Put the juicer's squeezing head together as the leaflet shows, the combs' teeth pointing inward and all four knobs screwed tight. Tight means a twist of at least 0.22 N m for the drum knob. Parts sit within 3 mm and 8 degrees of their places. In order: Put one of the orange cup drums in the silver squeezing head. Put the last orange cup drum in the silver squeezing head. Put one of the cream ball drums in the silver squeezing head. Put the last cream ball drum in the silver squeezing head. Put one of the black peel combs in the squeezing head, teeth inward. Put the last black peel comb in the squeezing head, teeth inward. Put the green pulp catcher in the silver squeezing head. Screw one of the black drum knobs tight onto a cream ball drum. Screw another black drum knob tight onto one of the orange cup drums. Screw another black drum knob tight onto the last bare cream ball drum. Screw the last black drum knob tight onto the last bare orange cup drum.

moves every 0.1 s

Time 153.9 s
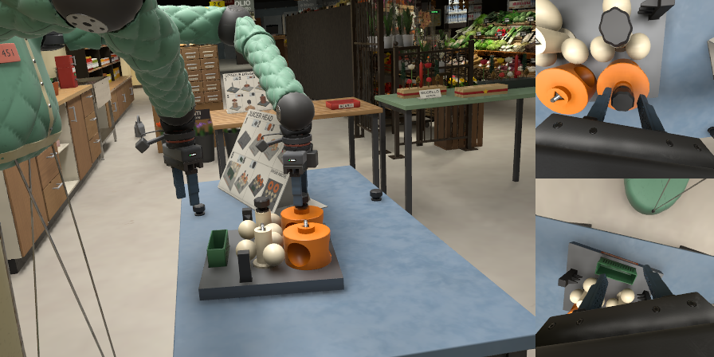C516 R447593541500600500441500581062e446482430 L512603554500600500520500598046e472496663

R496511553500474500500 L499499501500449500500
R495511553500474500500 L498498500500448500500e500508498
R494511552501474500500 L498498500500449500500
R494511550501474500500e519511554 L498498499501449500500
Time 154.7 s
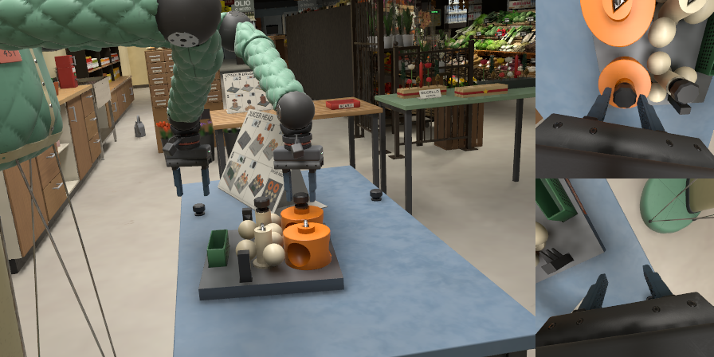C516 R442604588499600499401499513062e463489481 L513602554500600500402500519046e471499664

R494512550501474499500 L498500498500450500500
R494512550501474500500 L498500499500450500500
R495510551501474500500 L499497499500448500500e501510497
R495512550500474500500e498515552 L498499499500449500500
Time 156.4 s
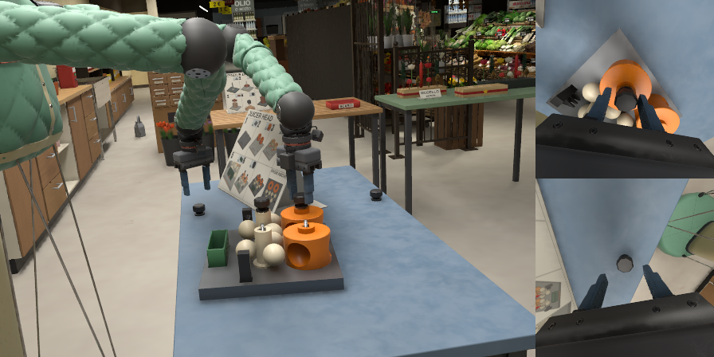C516 R438616634500600499422499437062e461506524 L512603555500600500561500421046e469508666

hold
R499498498
hold
L499498498
hold
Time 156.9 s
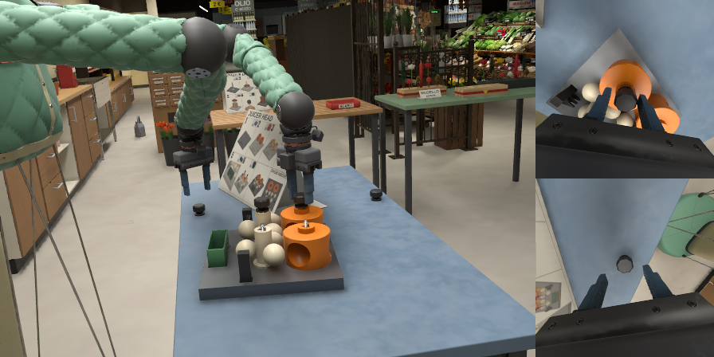C516 R438616634500600499422499437062e461506524 L513603554500600499561500421046e469508666

hold
L498499500500500500485
hold
hold
hold
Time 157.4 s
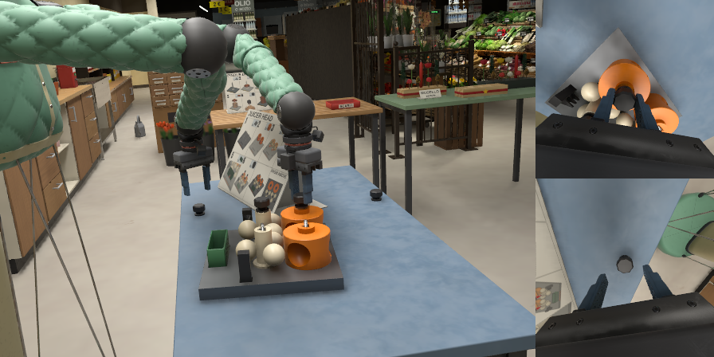C516 R438616634500600499422499437062e461506524 L513603554500600499561499421034e469508666

L498498500501500500495
hold
L498498500500512500500
L498498500500533500500
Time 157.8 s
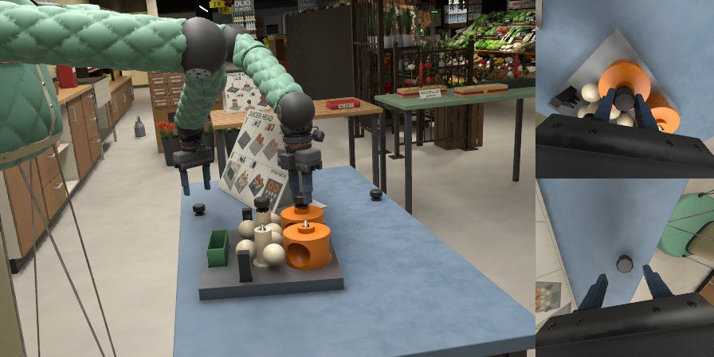C516 R438616634500600499422499437062e461506524 L513603554500600499555499417034e469508666

L498498499501547500500e502497495
L497498499501551500500
L497498499500552500500e503496493
L497498499501552501500
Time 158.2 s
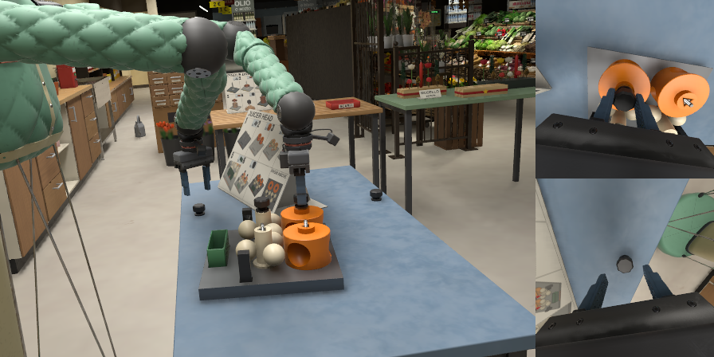C516 R438616634500600499422499437062e461506524 L513603553500600499484499401034e470505665

L497498500501552500500e503496493
L498498500500553500500
L498499501501552500500
L498499501501552500500e502499494
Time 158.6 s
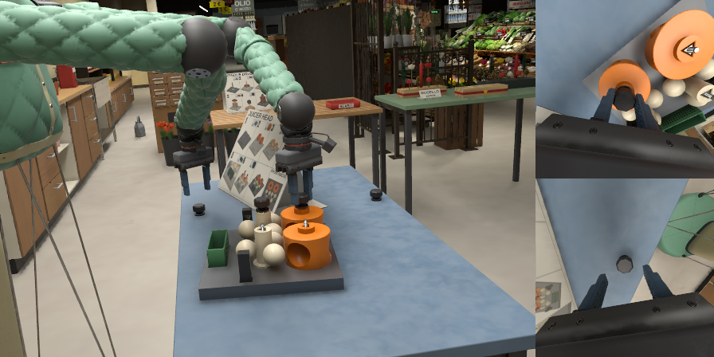C516 R438616634500600499422499437062e461506524 L513603553500600500418500442034e471503664

L498499501501551500500
L499499501501551500500e503497492
L499499501501552500500
L500498501501552500500e502499494
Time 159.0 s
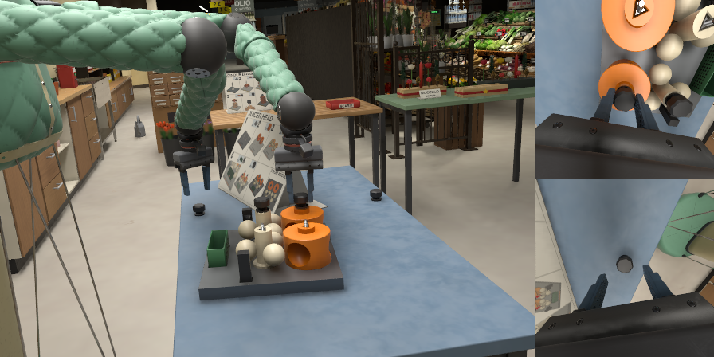C516 R438616634500600499422499437062e461506524 L513603552500600500401500516034e471500663

L500498501501552499500
L500498501500551499500e502497495
L500498501500553499500
L501498501501553499500
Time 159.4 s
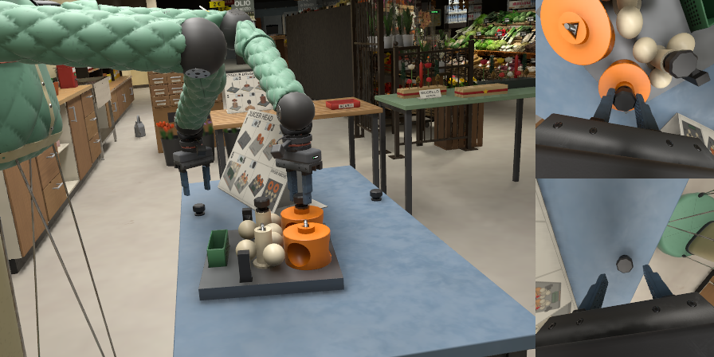C516 R438616634500600499422499437062e461506524 L512603552500600500442500581034e472498662

L501498501501553499500e502499494
L501498500500553499500
L501498500500551499500e502499494
L501498500500552499500
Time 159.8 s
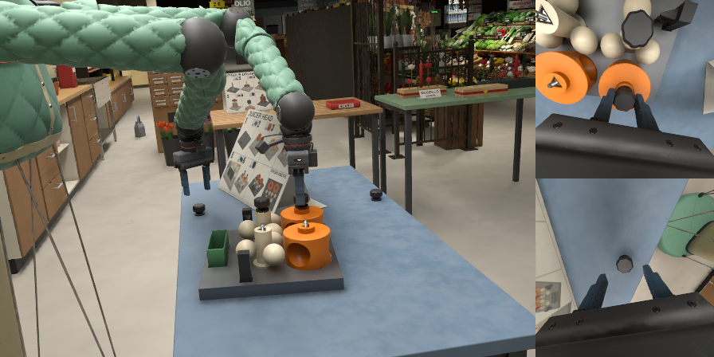C516 R438616634500600499422499437062e461506524 L512603553500600500516500599034e472496661

L501498499500553499500e501501496
L501498499500552499500
L500498498500541499500e501502496
L500498498500520499500
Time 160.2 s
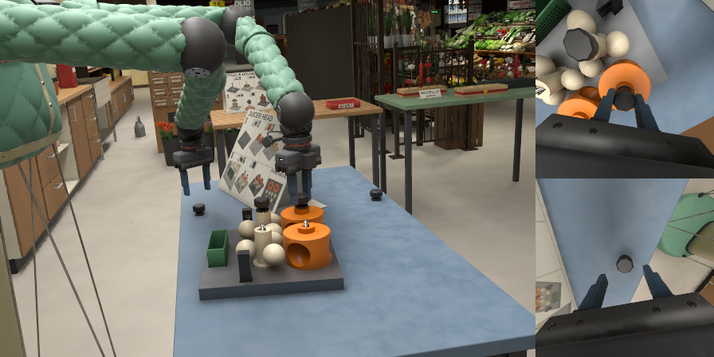C516 R438616634500600499422499437062e461506524 L512603554500600500577500563034e473495661

hold
hold
L500498498500500500514
L500498498500500500512
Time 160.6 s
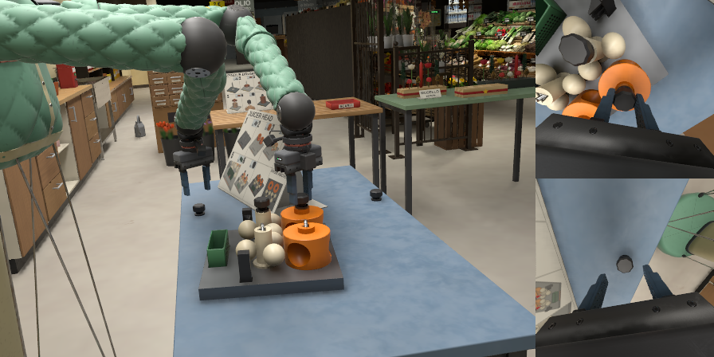C516 R438616634500600499422499437062e461506524 L512603554499600500580500560034e473495661

hold
hold
L499499499499497499500
L498498499500479499500e500505499
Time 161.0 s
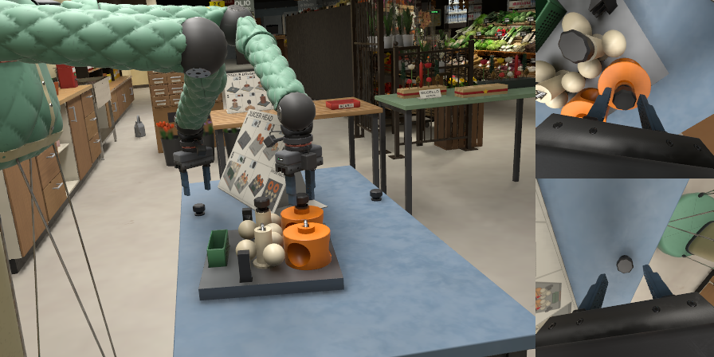C516 R438616634500600499422499437062e461506524 L512603553500600500579500561046e473495661

L498498499500459500500e501505496
L499498499500450500500
L499499499500449500500
L499499499500448500500e500509498
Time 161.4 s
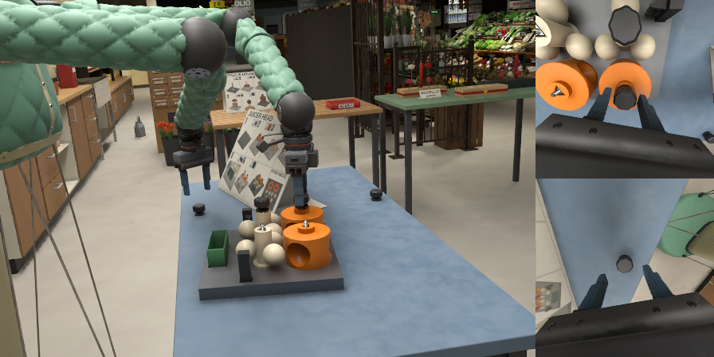C516 R438616634500600499422499437062e461506524 L512603553500600500512500599046e472496662

L499499500500448500500
L498499500501449500500e500508498
L497499500501448500500
L499498499500449500500e500508498
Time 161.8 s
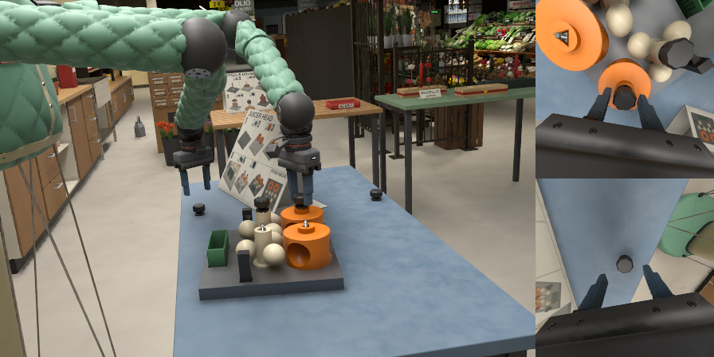C516 R438616634500600499422499437062e461506524 L512603553500600500446500584046e472498662

L499499499500449500500
L499498499500448500500
L499498500500448500500e499509500
L499498500500449500500
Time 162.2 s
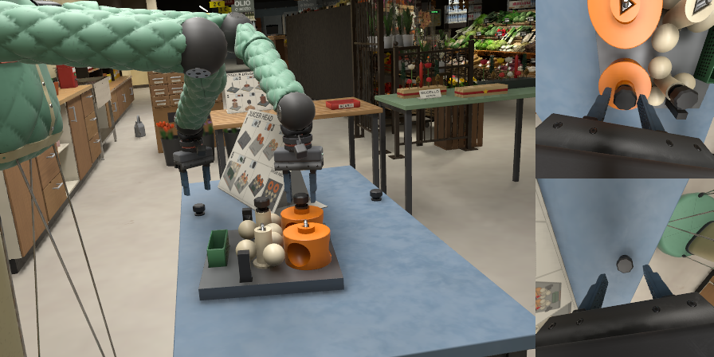C516 R438616634500600499422499437062e461506524 L513603553500600500402500522046e471500663

L499498499501448500500e500509497
L498499499501448500500
L498499499500450500500e500509497
L498499499500448500500
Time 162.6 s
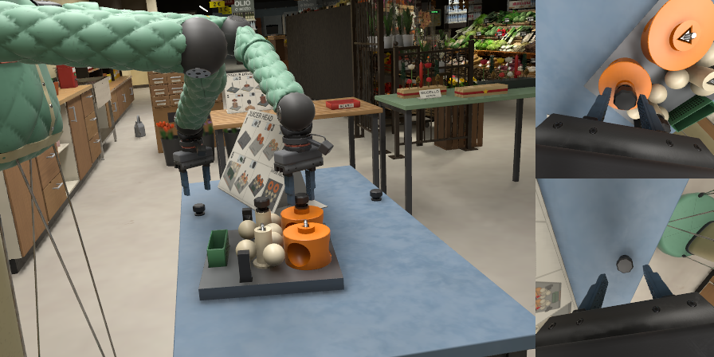C516 R438616634500600499422499437062e461506524 L513603553499600500421500438046e471502664

L499498499500448500500
L498498499500448500500e499510499
L498498500500449500500
L499498499500448500500e499509499
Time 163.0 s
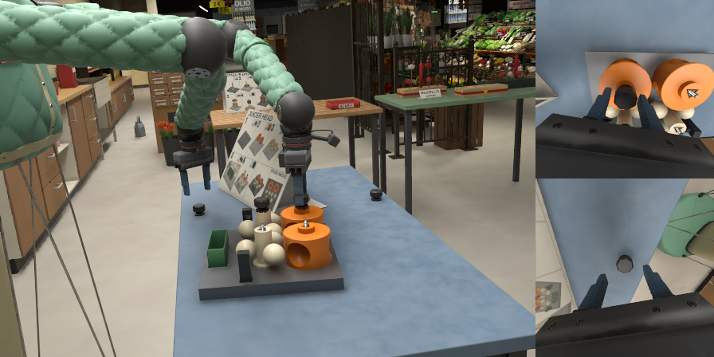C516 R438616634500600499422499437062e461506524 L513603554499600500489500401046e470505665

L499499499500450500500
L499498498501449499500
L498499499501452500500e499510498
L498498499500471500500
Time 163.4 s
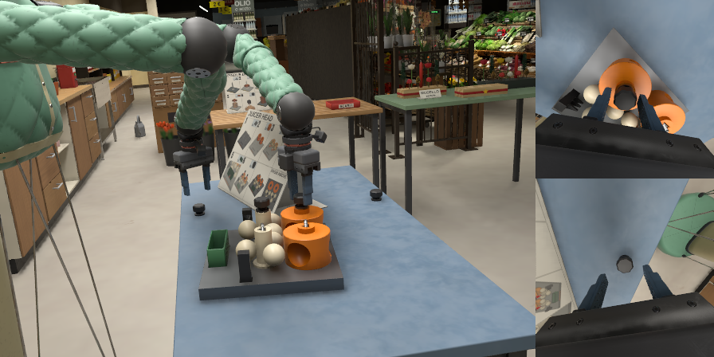C516 R438616634500600499422499437062e461506524 L512603554499600500556500417046e470508665

L499498499500489500500
hold
hold
L499498499500501499485
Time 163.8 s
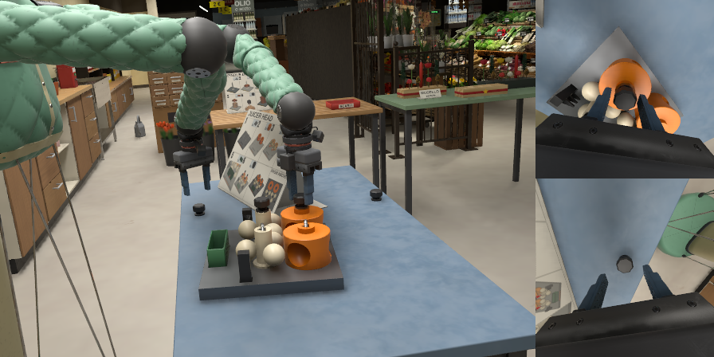C516 R438616634500600499422499437062e461506524 L512603554499600500560500420046e470508665

hold
L499499499500500500500
hold
L499499500500504500495
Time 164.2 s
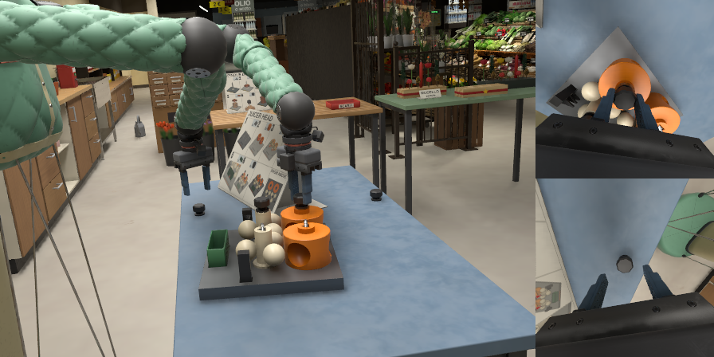C516 R438616634500600499422499437062e461506524 L512603554500600500559500419034e470508665

L499499500500522500500
L499499500500541500500e502496496
L499499500500550500500
L499499500500551500500
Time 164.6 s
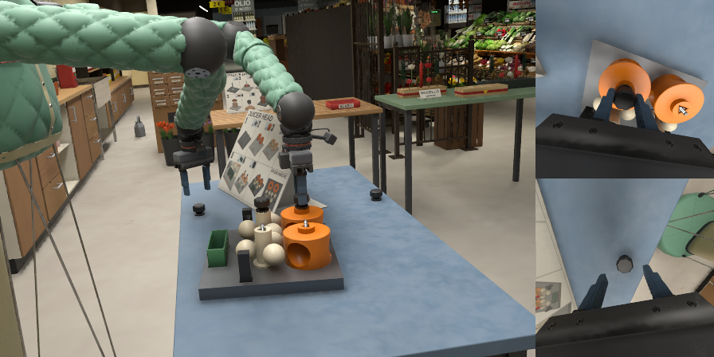C516 R438616634500600499422499437062e461506524 L513603554499600500502500400034e470506665

L499499500500551500500e502497495
L499499500500551500500
L499499499500552500500e502498495
L499499500500552500500
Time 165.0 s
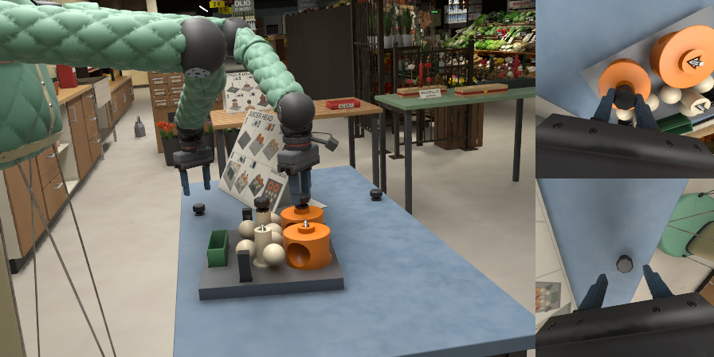C516 R438616634500600499422499437062e461506524 L513603553499600500430499428034e471503664

L499499500500552500500e502497495
L499499500500551499500
L499499499500552499500e502497495
L499499499500551500500
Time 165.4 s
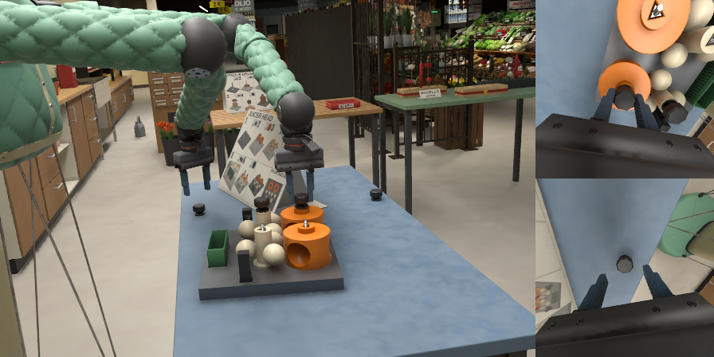C516 R438616634500600499422499437062e461506524 L513603553499600500400499498034e471501663

L499499500501552500500
L499499500501552499500e502499494
L499499500500552499500
L499499499500552500500e502499494
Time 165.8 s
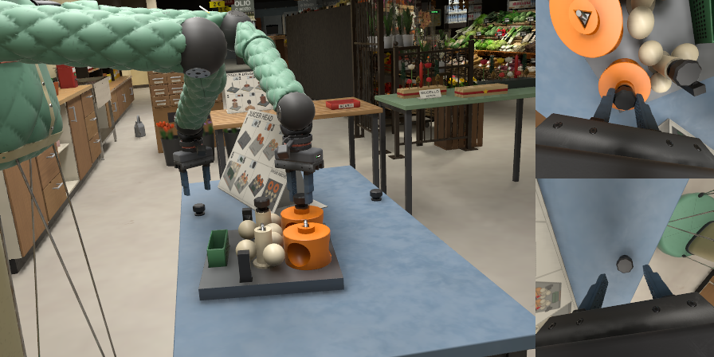C516 R438616634500600499422499437062e461506524 L512603553500600500429500570034e472499663

L499499499500551500500
L499499499500551500500e502499494
L499499500500551500500
L499499500500551500500
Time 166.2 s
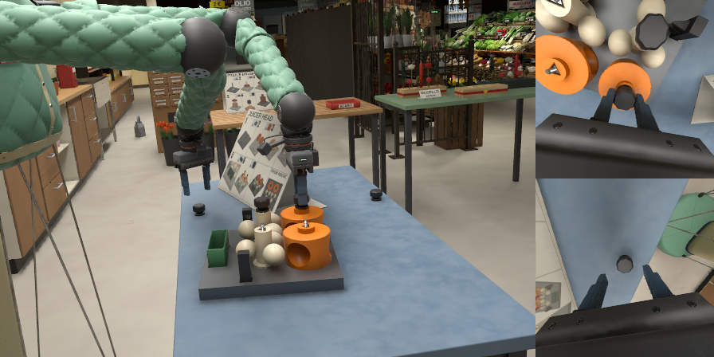C516 R438616634500600499422499437062e461506524 L512603553500600500499500600034e472497662

L499499500500552500500e501502496
L499499500500551500500
L499500499500551500500e502499494
L499500499500548500500
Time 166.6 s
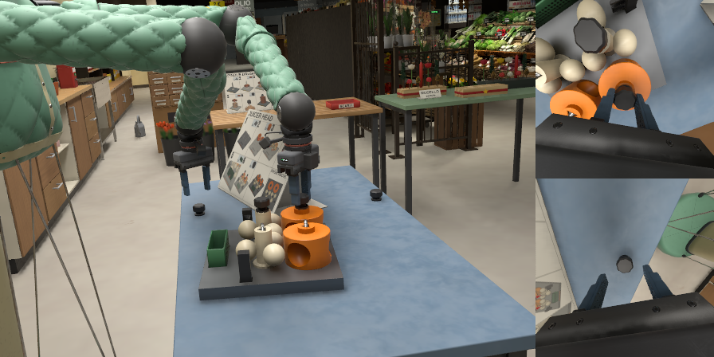C516 R438616634500600499422499437062e461506524 L512603553500600500569500572034e473495661

L499500499500531500500
hold
hold
hold
L499500500500500500514
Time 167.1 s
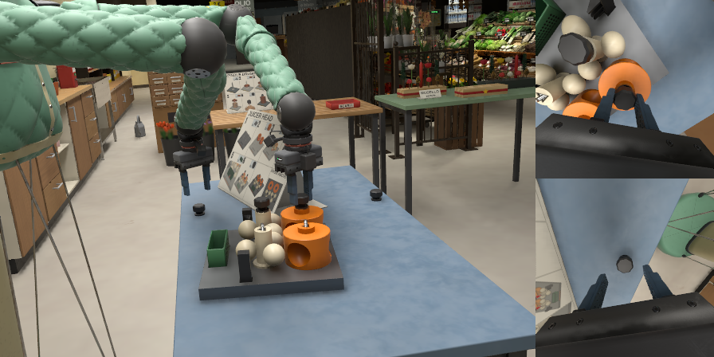C516 R438616634500600499422499437062e461506524 L512603553500600500581500559034e473495661

L499500500500500500512
hold
L499499499
L498498498500488499500
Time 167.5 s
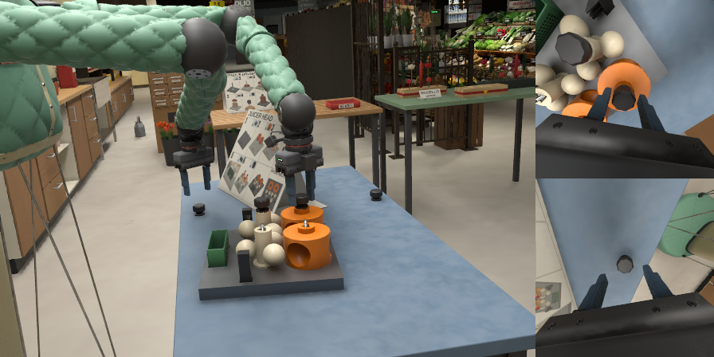C516 R438616634499600499422499437062e461506524 L512603553500600500579500561046e473495661

L498497498500467499500e500506498
L498498499500453500500
L499498499500448500500e500507498
L499499499500449500500
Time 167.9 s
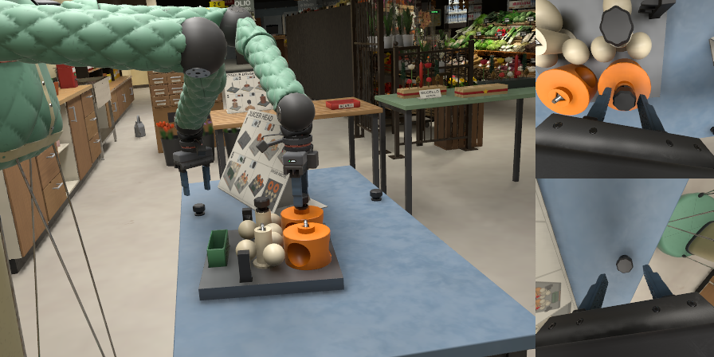C516 R438616634500600499422499437062e461506524 L512603553500600500521500598046e473496661

L499498499500450500500e500509498
L499499500500450500500
L499498500500449500500e500508498
L498499500501448500500
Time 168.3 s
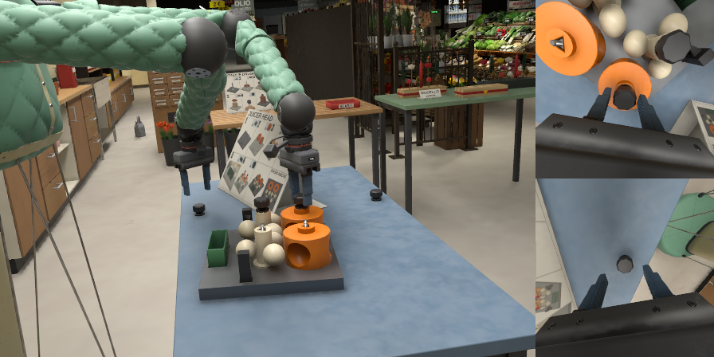C516 R438616634500600499422499437062e461506524 L512603553500600500447500585046e472498662

L498498499501449500500e500507498
R498499499 L498499499500448500500
L499498499500448500500
L499499500500448500500e500510497
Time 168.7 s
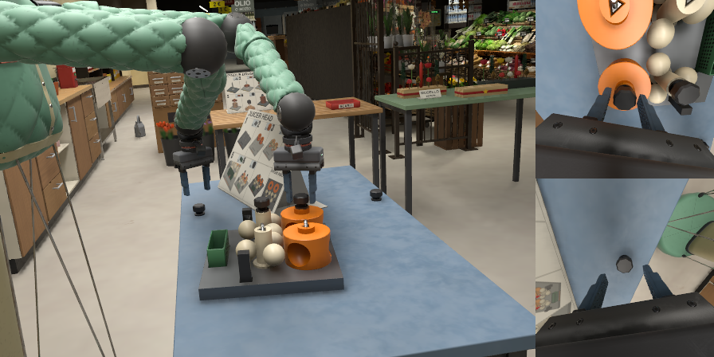C516 R438616634500600499422499437062e461506524 L513603553499600500402499522046e472500663

L499498499500449500500
L498498499500449500500e500509497
L498499499501449500500
L499498499501448500500e499510499
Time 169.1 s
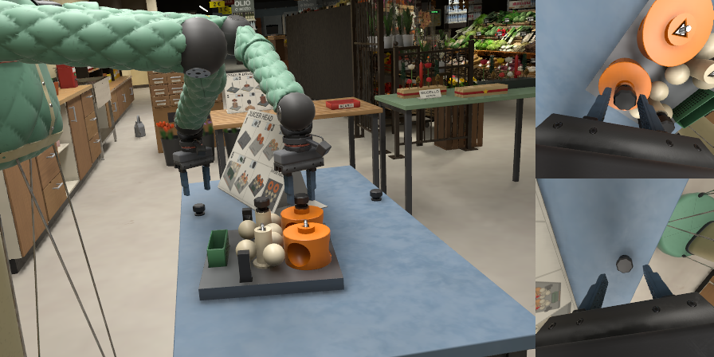C516 R438616634500600499422499437062e461506524 L513603553499600500415500447046e471502663

L499499499500449500500
L499499499500448499500e499510499
L498499499500448500500
L499498499500448500500e499509499
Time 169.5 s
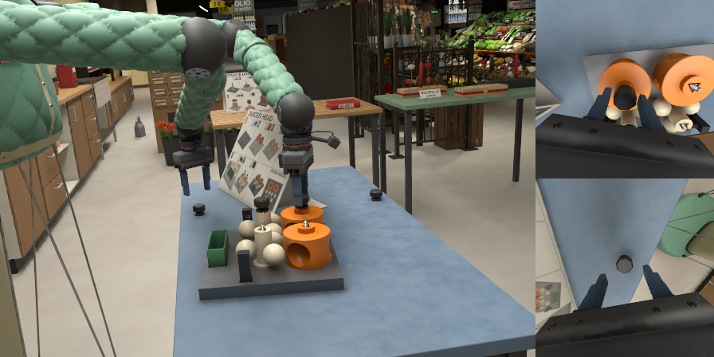C516 R438616634500600499422499437062e461506524 L513603554499600500479500402046e470505664

L499499500500449500500
L499498499500449500500e499511498
L498499499500449500500
L499498499500461500500e500507497
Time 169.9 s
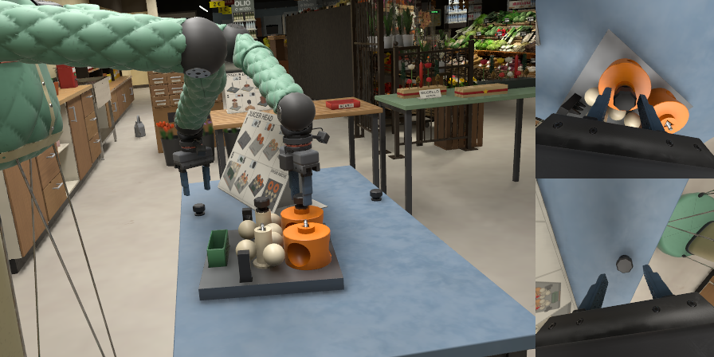C516 R438616634500600499422499437062e461506524 L512603554499600499552500414046e470508665

L498499499500481500500
L499498499
hold
hold
L499498499500500500460
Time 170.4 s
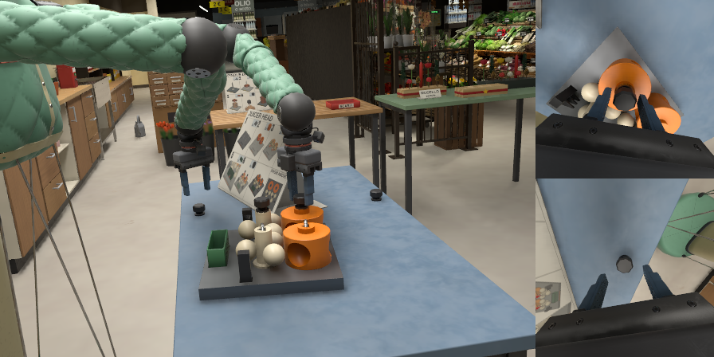C516 R438616634500600499422499437062e461506524 L513603554499600499559500419046e470508665

L499498499500500500460
L498498499501500500461
hold
L498499499500512500500
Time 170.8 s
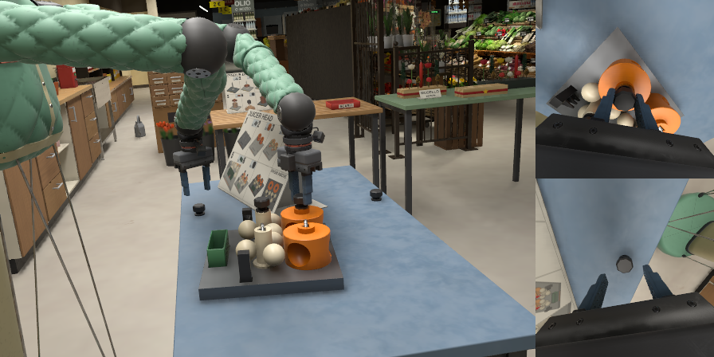C516 R438616634500600499422499437062e461506524 L513603554500600500559500419034e470508665

L498499499500532500500
L498499499500546500500e502498495
L498499499500551500500
L498499499500551500500e502498495
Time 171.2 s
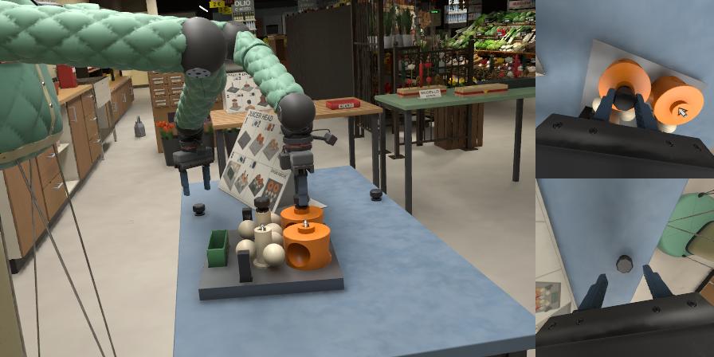C516 R438616634500600499422499437062e461506524 L513603554499600500503500400034e470506665

L498499499500552500500
L498499499500552500500e502497495
L498499500500552500500
L498499500500551500500e502498495
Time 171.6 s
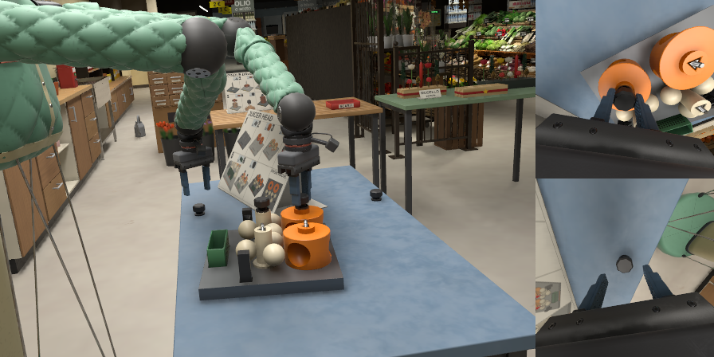C516 R438616634500600499422499437062e461506524 L513603553499600500431500427034e471503664

L498499500500551500500
L498499500500551500500e501499497
L499499500500551500500
L499499500500551500500e502499494
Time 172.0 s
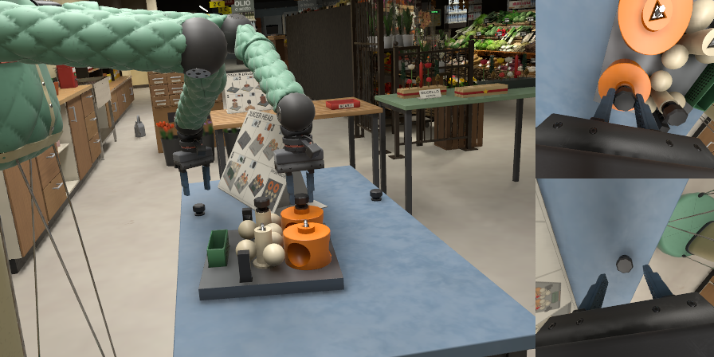C516 R438616634500600499422499437062e461506524 L513603553500600500400500497034e472501663

L499499500500550500500
L499499500500551500500e501499497
L499499500500552500500
R499502500 L500499500500552500500e502499494
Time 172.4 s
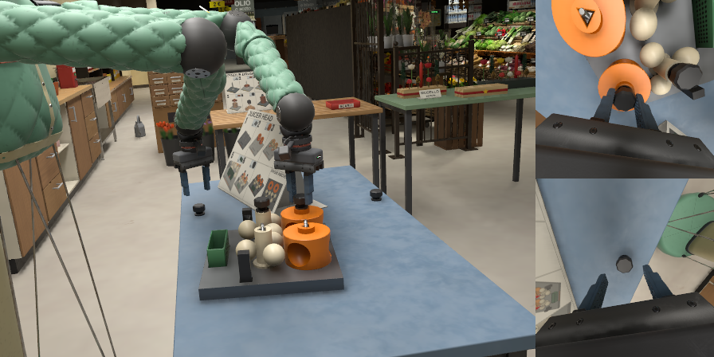C516 R438616634500600499422499437062e461506524 L512603553500600500426500567034e472499662

R499510500501501500500e498517497 L500499500500551500500
R499517500e495534493 L500499500500550500500
R499523500500501500500e493539494 L500499500500551500500
R498523499e493530500 L500499499500552500500
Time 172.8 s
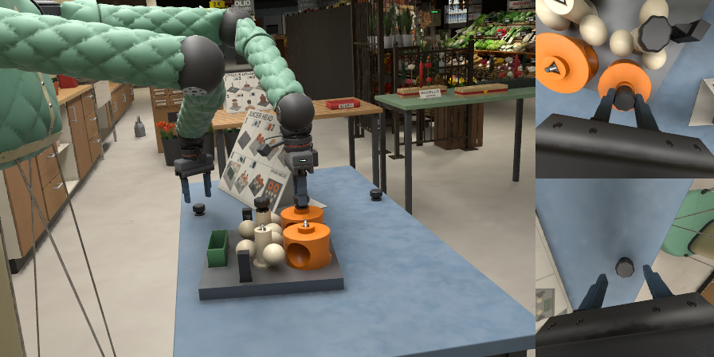C516 R438623634499600499422499438062e459516522 L512603553500600500495500600034e472496661

R498520499500501499500e495519502 L500499499500550500500
R498515499e496514503 L500499499500551500500
R499509499e498508500 L500499499500551500500
R499504499 L500499499500541500500
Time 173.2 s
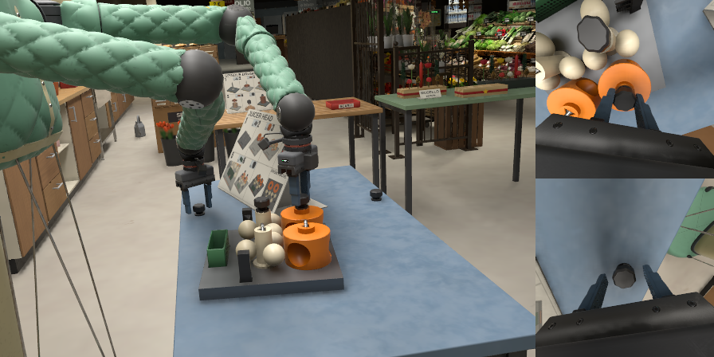C516 R438631634500600499421499439062e458522523 L512603553500600500564500577035e473495661

L499499499500521500500
hold
hold
hold
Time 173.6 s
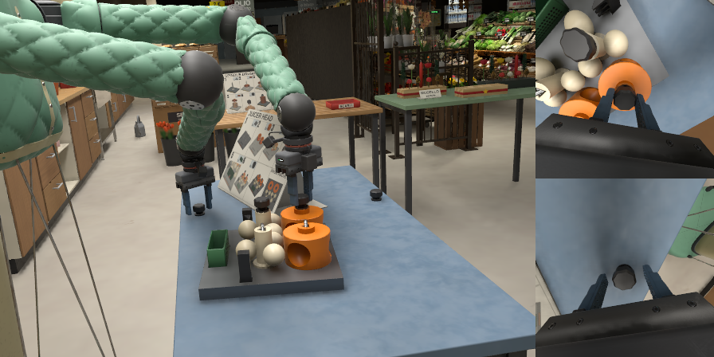C516 R437631634500600499421500439062e458522523 L512603553500600500577500564036e473495661

hold
R499499499500500500460 L499498499500501500526
R499499499500500500460
R499498499500500500460
R499498499500500500463
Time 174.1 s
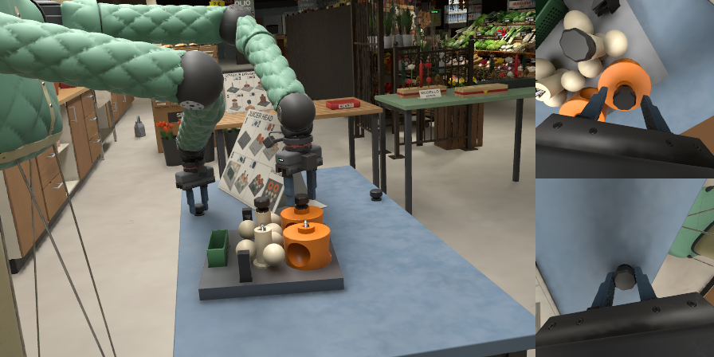C516 R437631634500600499421499439034e458522523 L512603553500600500577500564059e473495661

L498499499
hold
R499492497500499500500 L499491500
R501480493500497500500 L500477501500499499500
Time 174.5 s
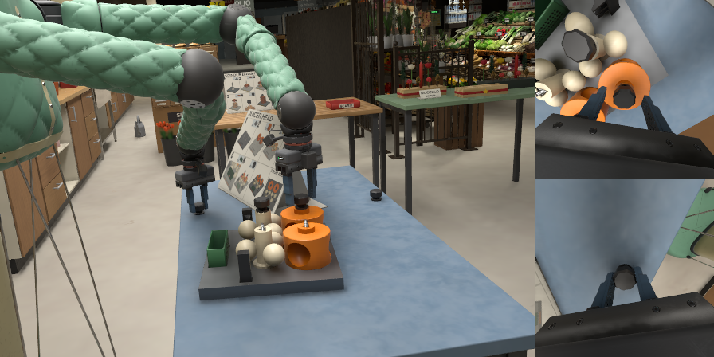C516 R438630634500600499422499438034e458521523 L512602553500600500577500564062e473494661

R506473483501493500500 L507472510500490499500e498489508
R511473470501488500500 L519478525500475500500e495492516
R516476461500484500500 L528488537500464500500e493500520
R518479457499483500500 L530498542500459500500e492507521
